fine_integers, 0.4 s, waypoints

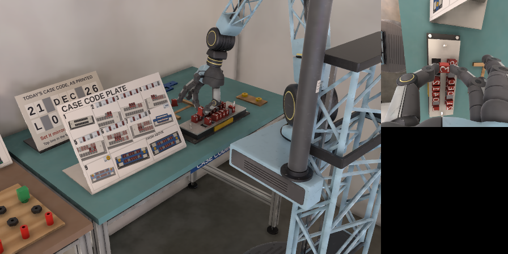R 504 55 111, 11 22 -97, 98 11 13, 19, tips 0 -23 175, 30 94 176, 0 19 178, -30 100 174. Base. Camera -608 1047 830, 67 -56 -48, -64 -77 0
50370,5470,11095,-20176,-22908,-3667,1875,0,-2268,17550,3034,9445,17626,0,1937,17801,-3034,9989,17450,0,0,0

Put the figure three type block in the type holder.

48617,5596,7840,-20062,-22906,-3572,384,0,-1460,17256,3034,9515,17608,0,534,17302,-3034,10034,17429,-21,-7,0
